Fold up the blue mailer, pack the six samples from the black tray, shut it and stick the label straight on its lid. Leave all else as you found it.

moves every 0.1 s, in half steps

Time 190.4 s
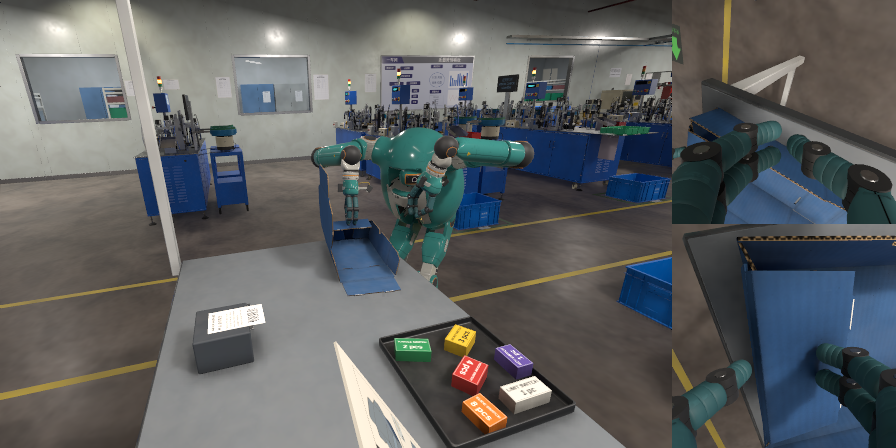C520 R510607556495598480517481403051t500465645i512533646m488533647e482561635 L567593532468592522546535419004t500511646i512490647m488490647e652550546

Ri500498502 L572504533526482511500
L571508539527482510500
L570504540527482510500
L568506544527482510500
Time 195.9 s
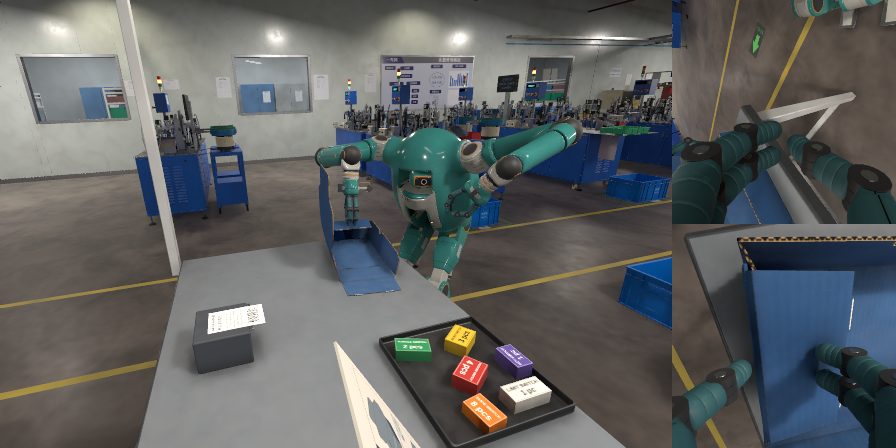C520 R510607556495598481517482403050t500465645i512533647m488533647e487561636 L598596539448571548552571452004t500511646i512490647m488490647e690533549

R499508508 B503512490
R499510508501496502500 B503512490
R497510510 B503513490
R497508510503496500500 B503513490
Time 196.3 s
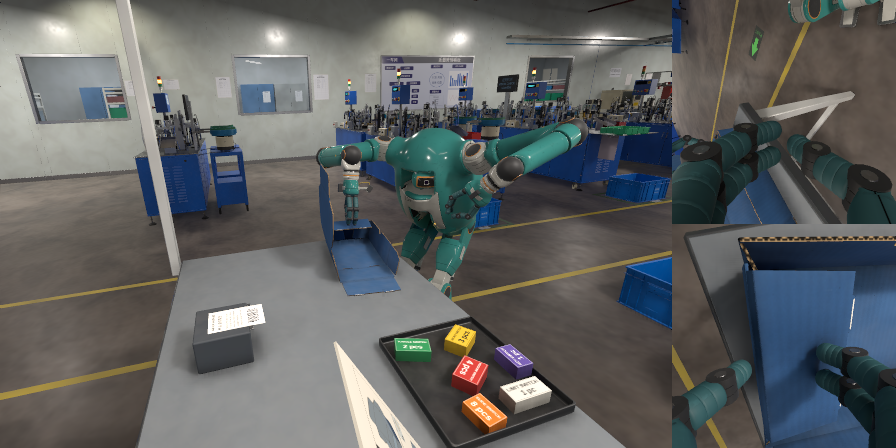C520 R510607556495598480517481403051t500465645i512534647m488533647e488561637 L598596535449571549551571451004t500511646i512490647m488490647e690533542

R499508508503496500500 B504513490
R497510510 B504514490
R497510510500496500500 B504514489
R497508510501496502500i500498500 B503514489
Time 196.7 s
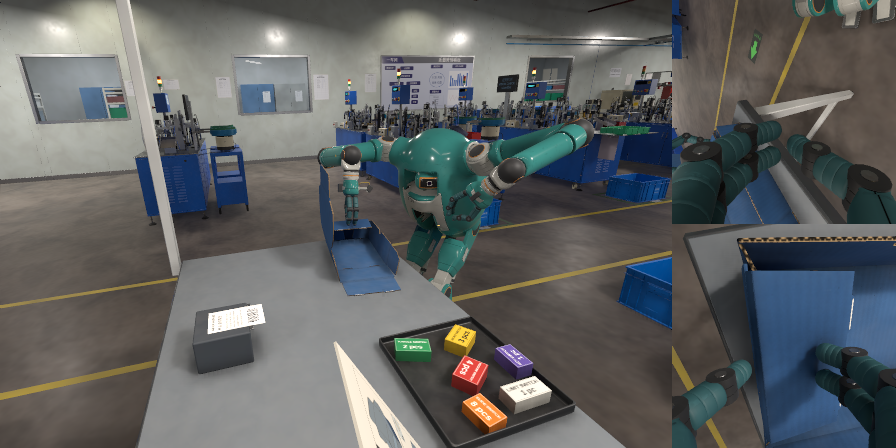C520 R510607556495598480517481403051t500465645i512533647m488533647e489562637 L597596530451571551549571449004t500511646i512490647m488490647e689533534

R497508510503496500500 B504515489
R497508510503496500500 B504515489
R499508508501494502500 B504515488
R497508510501494502500 B504515488
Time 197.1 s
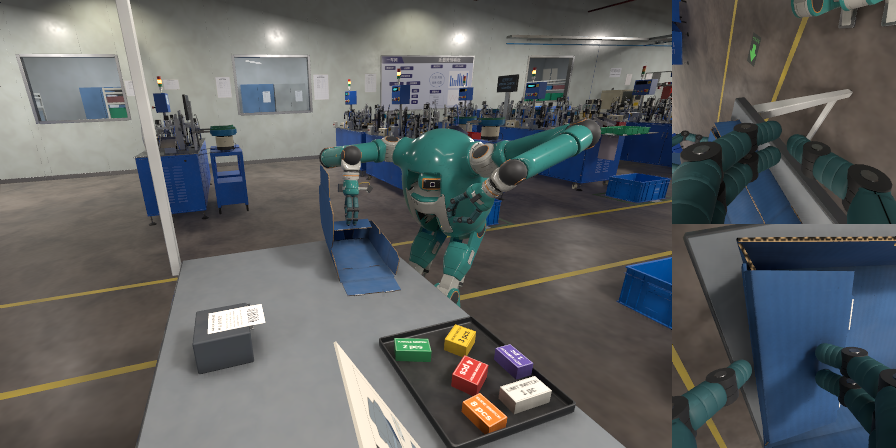C520 R510607556495598481518482403050t500465645i512533646m488533647e491562638 L596596525453571553548571448004t500511646i512490647m488490647e689533526

R498508511 B504515488
R497508510501496502500 B504516488
R497508510501494502500 B504516488
R498508511 B504516488
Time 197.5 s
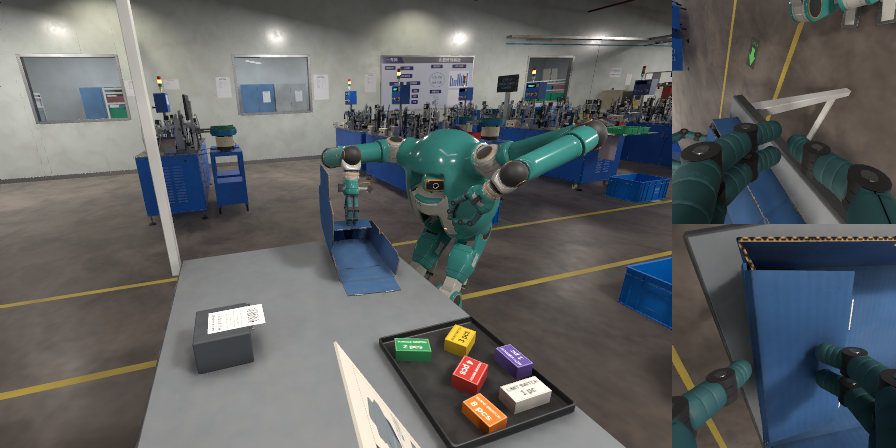C520 R510607556494598480518482403050t500465645i512533646m488533647e493562638 L595596519455571554546571446004t500511646i512490647m488490647e687533517

R498508511502496499500 B504516488
R498508511502494499500 B504516487
R498508511 B504517487
R498508511501496502500 B505517487
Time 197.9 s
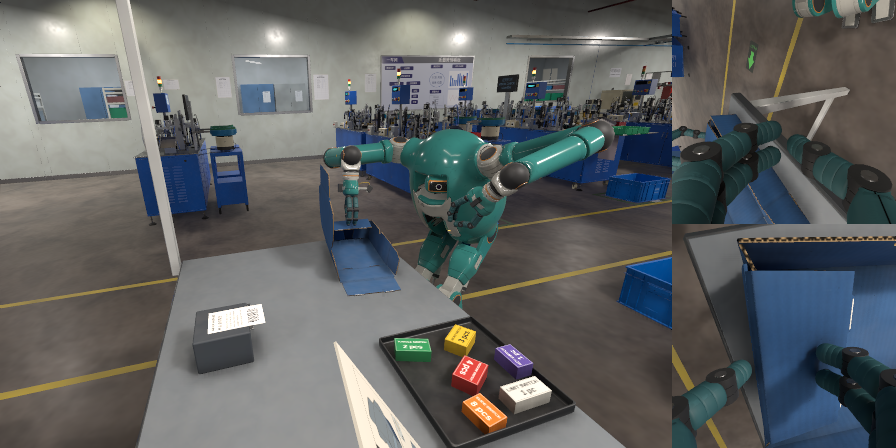C520 R510607556495598480517482403051t500465645i512533646m488533647e496562639 L594596515457571556544571444004t500511646i512490647m488490647e686533508

R498508511501494502500 B505517487
R498508511501494502500 B504517487
R497508512503494500500i500499501 B504517487
R498508511503494500500 B505517487
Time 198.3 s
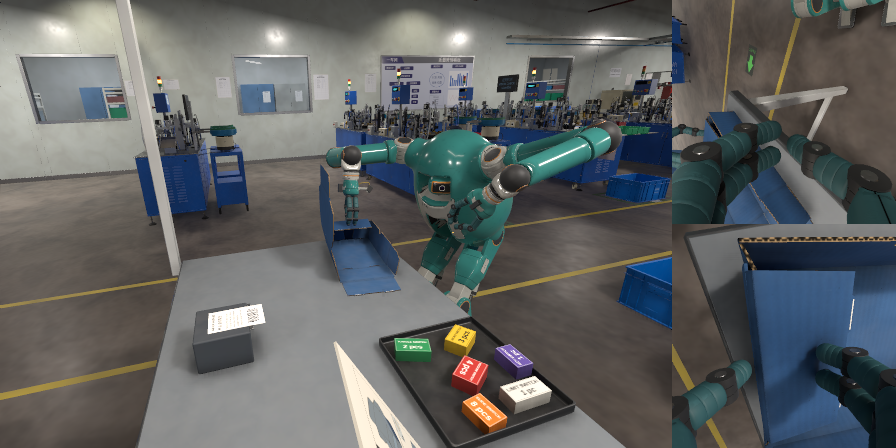C520 R510607556495598481517482403051t500465645i512533647m488533647e498562639 L592596508459571558541571443004t500511646i512490647m488490647e684533499

R498508511 B505517487
R498508511501496502500 B504517487
R498508511501494502500 B504517487
R498508511501494502500 B505517486
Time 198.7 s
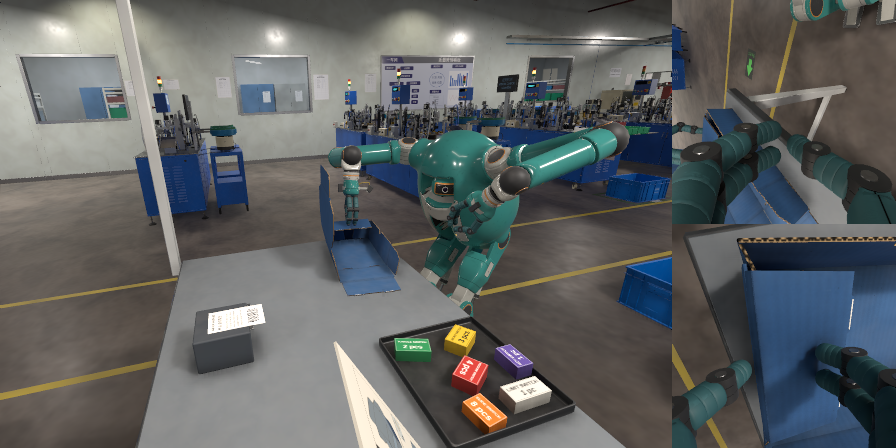C520 R510607556495598481517482403050t500465645i512533647m488533647e501562640 L590596503461571559539571441004t500511646i512490647m488490647e682533490

R498508511502494499500 B505517486
R498508511502494499500 B505517487
R497508512501496502500 B504518487
R497508512501496502500 B504518487
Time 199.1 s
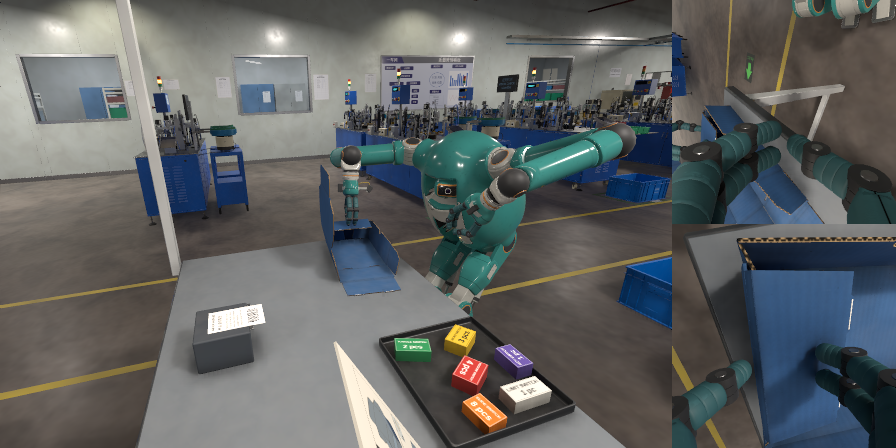C520 R510607556495598480517481403050t500465645i512533647m488533647e504562640 L588596497464571561537571439004t500511646i512490647m488490647e679533480

R498508511501494502500 B504517486
R498508511501494502500i500500501 B505517486
R500508513503496500500 B505517487
R498508511503496500500 B505517487
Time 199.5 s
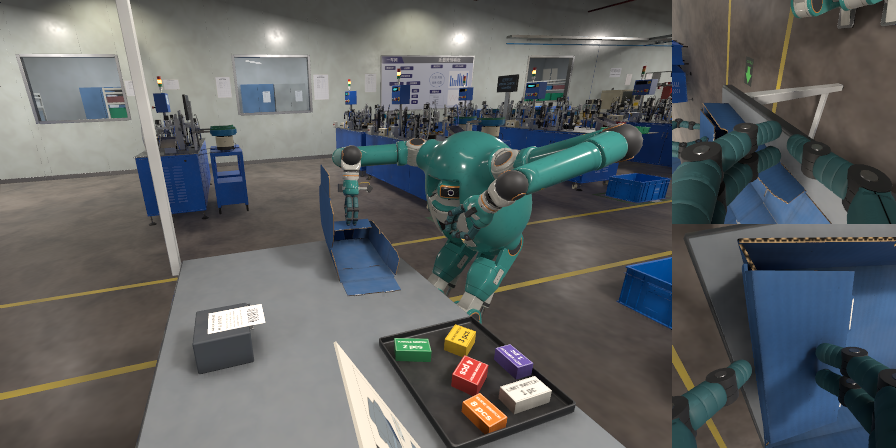C520 R510607556495598481517482403050t500465645i512533647m488533647e507562641 L585596491466571562534571438004t500511646i512490647m488490647e675533471

R498508511501494502500i500499500 B504517487
R497508512501494502500 B504517487
R498508511501494502500 B504517487
R498508511 B505517487
